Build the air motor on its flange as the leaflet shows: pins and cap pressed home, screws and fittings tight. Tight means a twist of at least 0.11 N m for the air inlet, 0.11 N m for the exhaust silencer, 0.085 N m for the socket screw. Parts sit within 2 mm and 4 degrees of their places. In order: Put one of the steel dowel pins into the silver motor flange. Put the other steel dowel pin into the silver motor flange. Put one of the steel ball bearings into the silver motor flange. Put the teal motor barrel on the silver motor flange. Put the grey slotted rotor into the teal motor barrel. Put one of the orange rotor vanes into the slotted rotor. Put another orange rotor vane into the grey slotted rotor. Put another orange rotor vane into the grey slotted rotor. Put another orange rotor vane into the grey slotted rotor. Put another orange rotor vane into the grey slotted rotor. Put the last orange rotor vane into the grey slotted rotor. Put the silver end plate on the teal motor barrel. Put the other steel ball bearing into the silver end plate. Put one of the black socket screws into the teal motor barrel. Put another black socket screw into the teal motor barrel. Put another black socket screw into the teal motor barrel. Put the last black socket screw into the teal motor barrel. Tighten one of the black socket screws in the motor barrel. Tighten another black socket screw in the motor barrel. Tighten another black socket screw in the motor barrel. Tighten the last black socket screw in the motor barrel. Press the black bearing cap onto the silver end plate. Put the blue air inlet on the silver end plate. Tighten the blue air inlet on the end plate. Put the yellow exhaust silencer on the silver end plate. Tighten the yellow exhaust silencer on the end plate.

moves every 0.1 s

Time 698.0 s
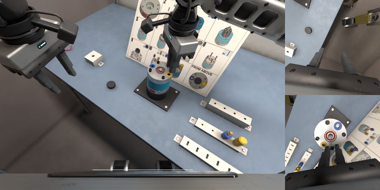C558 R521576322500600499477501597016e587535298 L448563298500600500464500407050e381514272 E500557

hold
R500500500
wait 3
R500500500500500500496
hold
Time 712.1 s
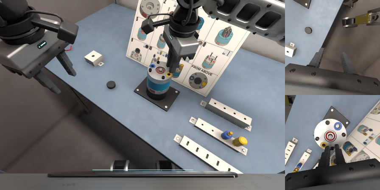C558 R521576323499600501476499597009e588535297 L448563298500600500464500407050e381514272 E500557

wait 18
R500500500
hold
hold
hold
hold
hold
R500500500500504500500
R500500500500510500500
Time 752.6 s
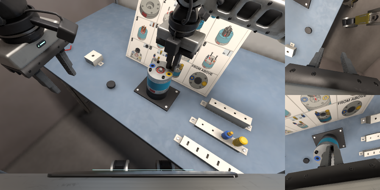C558 R522575323500600502578501437009e588534297 L448563298500600500464500407050e381513272 E500557

R500500500500510500500
R500500500500506500500
R500500500500504500500
R500500500500504500500
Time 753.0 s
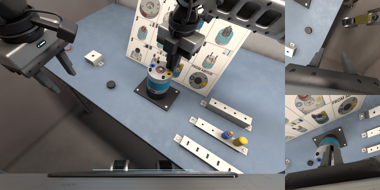C558 R522575323500600501571501429009e588534297 L448563298500600500464500407050e381513272 E500557

R500500500500505500500
R500499500500505501500
R500499500500508501500
R500499500500512500500
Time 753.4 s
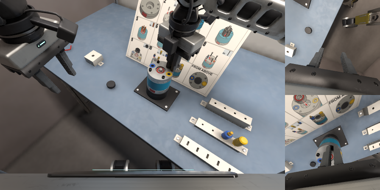C558 R522575323499600501564501423009e588535297 L448563298500600500464500407050e381513272 E500557

R500499500500513500500
R500499500500513500500
R500499500500513500500
R500499500500513500500
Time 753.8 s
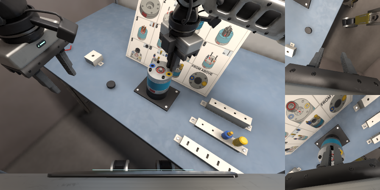C558 R522575323500600501547501412008e588535297 L448563298500600500464500407050e381513272 E500557

R500500500500513500500
R500500501500513500500
R500500501500510500500
R500500500500506501500
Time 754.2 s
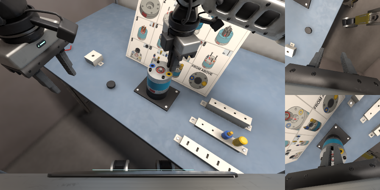C557 R525576327500600501530501405008e591536301 L451563303500600500463500407050e384514278 E500557

R500499500500505501500
R500499500500505500500
R500499501500504500500
R500499501501504500500
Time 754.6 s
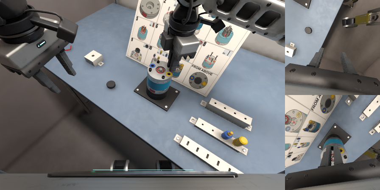C558 R522575323500600501525501403008e588535297 L448563298500600500464500407050e381513272 E500557

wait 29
R499499501500500500500
hold
hold
hold
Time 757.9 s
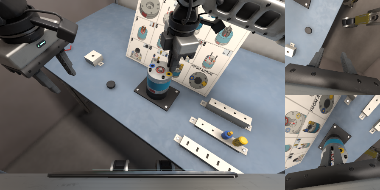C557 R525576327500600501521501402009e591536301 L451563303500600500463500407050e384514278 E500557

hold
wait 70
R499499501500500500514
R499499501500500500511
hold
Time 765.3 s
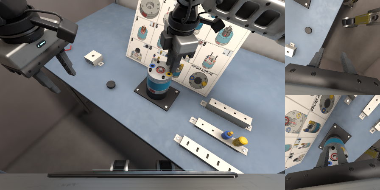C558 R521575323500600501522501403020e588535298 L448563298500600500464500407050e381513272 E500557

hold
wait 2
R501499500
R501497500500499500500
R501492500500497500500e502492500
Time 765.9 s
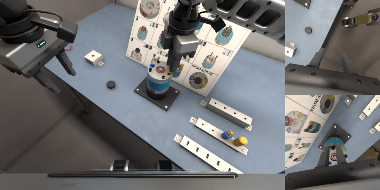C558 R522575323500600501523501403020e588535298 L448563298500600500464500407050e381513272 E500557

R501489500500494500500
R498491499499489500500e499486502
R496494499499485500500
R495497500500483500500
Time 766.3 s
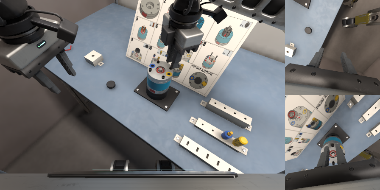C557 R525571327500600500536500407020e591530302 L451563303500600500463500407050e384514278 E500557

R495499499500482500500
R495500499500482500500
R495500500500483500500
R496500500500483500500
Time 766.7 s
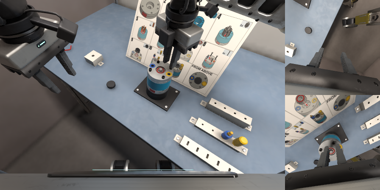C558 R519571322500600500561500421020e586530299 L448563298500600500464500407050e381513272 E500557

R496499499500482500500
R496499499500482500500
R495500499500483500500
R495501499500483500500
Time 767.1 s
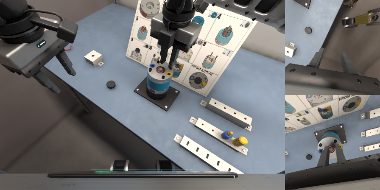C558 R517570322500600500580500440020e584530300 L448563298500600500464500407050e381513272 E500557

R496501500500482500500
R496501499500482500500
R495500499500483500500
R495500499500483500500
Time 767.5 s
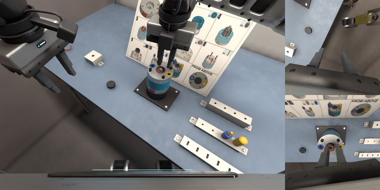C558 R515571322500600500593500464020e582530301 L448563298500600500464500407050e381513272 E500557

R495500500500483500500
R495500500500483500500
R495499500500483500500
R496500499500482500500
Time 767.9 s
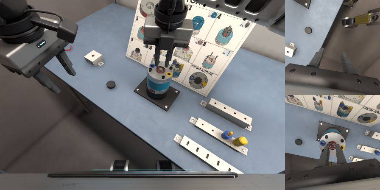C558 R513570322500600500599500490020e581529301 L448563298500600500464500407050e381513272 E500557

R496500499500482500500
R495500499500483500500
R495500499500483500500
R496500499500483500500
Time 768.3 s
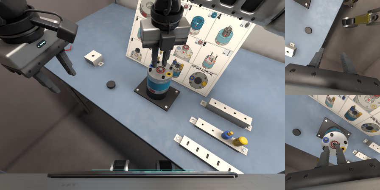C558 R511571321500600500599500517020e579529302 L448563298500600500464500407050e381513272 E500557

R496499500500483500500
R495499500500482500500
R495500499500482500500
R496500499500483500500
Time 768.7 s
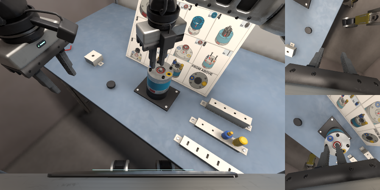C558 R509570321500600500590500543020e577529303 L448563298500600500464500407050e381513272 E500557

R496500499500483500504
R495500499500482500500
R495500499500482500497
R495499499500483501500
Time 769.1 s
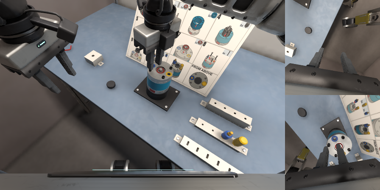C558 R507570320501600500576500566021e575529303 L448563298500600500464500407050e381513272 E500557

R495500500500483501500
R495501500500483500500
R496503499500483499500
R496506499500485500500
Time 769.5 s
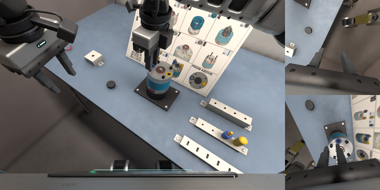C558 R505571320500600500556500583021e574529304 L448563298500600500464500407050e381513272 E500557

R497510500500488500500
R498509500500492500500
R498505500500495500500
R499502499
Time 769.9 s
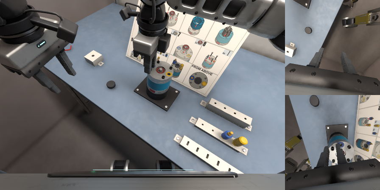C558 R504574320500600500544500590021e573530304 L448563298500600500464500407050e381513272 E500557

R500501500
hold
hold
hold
R501500499
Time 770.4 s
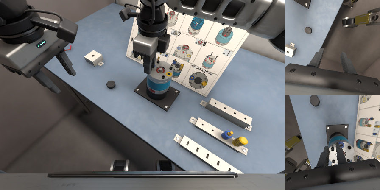C558 R504574320500600500544500590021e573530304 L448563298500600500464500407050e381513272 E500557

R502500499500500500503
R503501499
R503501500
R502500500500500501496
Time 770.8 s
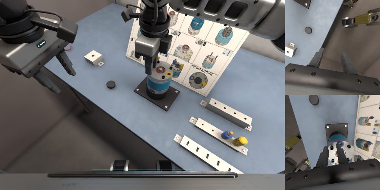C558 R505575320500600500544500590024e574531303 L448563298500600500464500407050e381513272 E500557

R500500500
hold
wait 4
R499500500
R498499500
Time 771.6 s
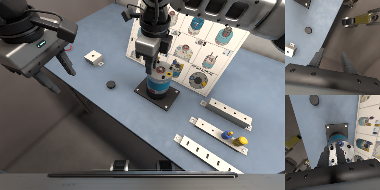C558 R505575320499600500544500590020e574531303 L448563298500600500464500407050e381513272 E500557

hold
hold
hold
R500500500500500500496
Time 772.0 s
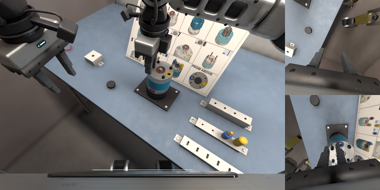C558 R504574320499600500544500590019e574531304 L448563298500600500464500407050e381513272 E500557

hold
R500500500500500500496
hold
R500500500500500500497
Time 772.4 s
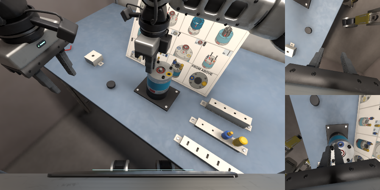C558 R504574320499600500544500590009e574531304 L448563298500600500464500407050e381513272 E500557

hold
R500500500500500500497
hold
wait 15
R500500500500503500500
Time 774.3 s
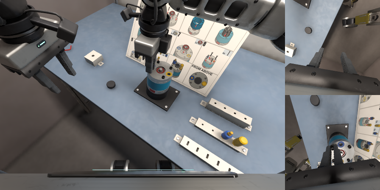C558 R504574320499600500544500590009e574531304 L448563298500600500464500407050e381513272 E500557

R500500500500509500500
R500500500500514500500
R500500500500516500500
R500500500500516500500
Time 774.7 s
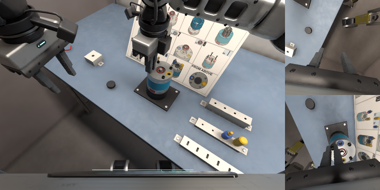C558 R504574320499600500559500580009e574531304 L448563298500600500464500407050e381513272 E500557

R500500500500515500500
R500500500500515500500
R500500500500515500500
R500500500500515500500
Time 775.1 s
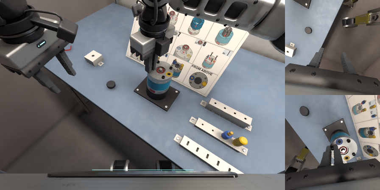C558 R504574320499600500576500565009e574531303 L448563298500600500464500407050e381513272 E500557

R500500500500515500500
R500500500500515500500
R500500500500515500500
R500500500500515500500
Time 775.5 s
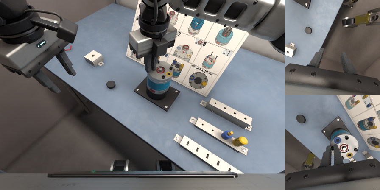C558 R504574320499600500589500545009e574531303 L448563298500600500464500407050e381513272 E500557

R500500500500515500500
R500500500500515500500
R500500500500515500500
R500500500500515500500
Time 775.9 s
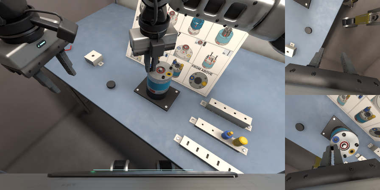C558 R504574320499600500597500523009e574532303 L448563298500600500464500407050e381513272 E500557

R500500500500515500500
R500500500500511500500
R500500500500505500500
hold
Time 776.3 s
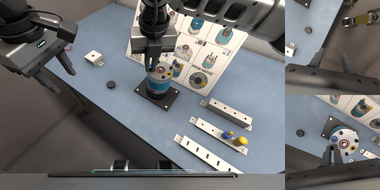C558 R504574320500600500600500507009e574532303 L448563298500600500464500407050e381513272 E500557

hold
R500500500500508500500
R500500500500523500500
R500500500500532500500
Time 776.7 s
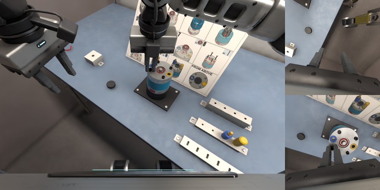C558 R504574320500600500600500491009e574532303 L448563298500600500464500407050e381513272 E500557

R500500500500535500500
R500500500500536500500
R500500500500536500500
R500500500500535500500
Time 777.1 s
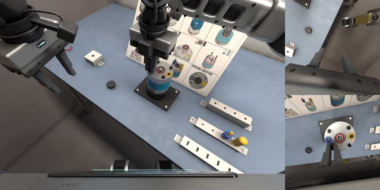C557 R508575324500600501580500440009e577533307 L451563303500600500463500407050e384514278 E500557

R500500500500535500500
R500500500500536501500
R500500500500528501500
R500500500500513500500
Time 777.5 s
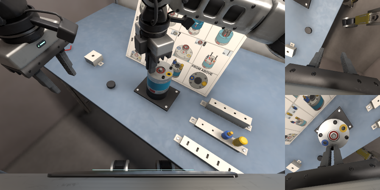C558 R504574320499600501543501410009e574533303 L448563298500600500464500407050e381513272 E500557

hold
hold
R500500500500500500507
hold
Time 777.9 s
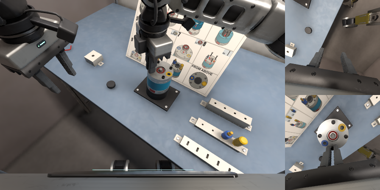C558 R504574320500600501541501409016e573533303 L448563298500600500464500407050e381513272 E500557

hold
hold
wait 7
R500500500500493500500
R500500500500481500500
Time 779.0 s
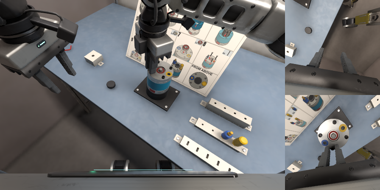C558 R504574320500600501548501412016e573533303 L448563298500600500464500407050e381513272 E500557

R500500500500472500500
R500500500500470500500
R500500500500470500500
R500500500500469500500
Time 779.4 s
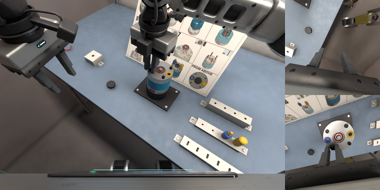C558 R504574320499600500582501443016e574533303 L448563298500600500464500407050e381513272 E500557

R500500500500469500500
R500500500500470500500
R500500500500470500500
R500500500501470500500
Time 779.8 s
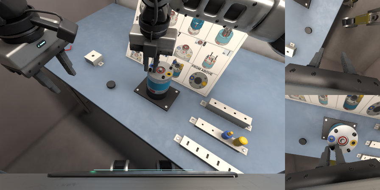C558 R504574320499600500599501486016e574532303 L448563298500600500464500407050e381513272 E500557

R500500500501470500500
R500500500500469500500
R500500500500469500500
R499500500500470500500
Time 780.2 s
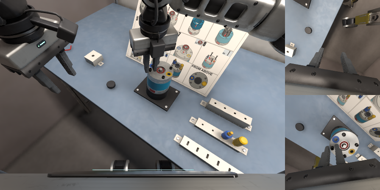C558 R504574320499600500595501532016e574532303 L448563298500600500464500407050e381513272 E500557

R499500500500470500500
R500500500500469500500
R500500500500469500500
R500500500500470500500
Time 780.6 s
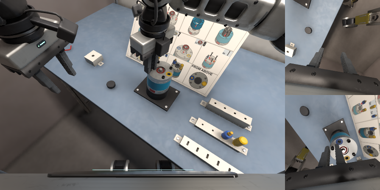C558 R504574320499600500570501571016e574531303 L448563298500600500464500407050e381513272 E500557

R500500499500470500500
R501500499500470500500
R501500500500470500500
R500500500500469500500
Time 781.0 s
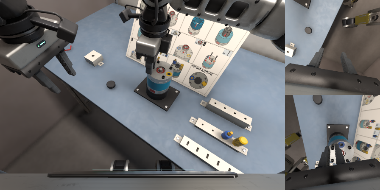C557 R508575324499600500533500594016e578531307 L451563303500600500463500407050e384514278 E500557

R500500500500469500500
R500500500500470500500
R500500500501470500500
R499500500501470500500
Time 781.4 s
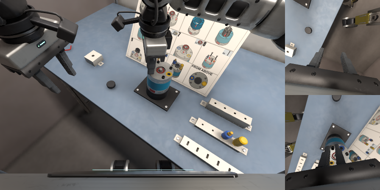C558 R504574319499600500485500599016e574530303 L448563298500600500464500407050e381513272 E500557

R499500501500470500500
R500500501500476500500
R500500500500488500500
hold
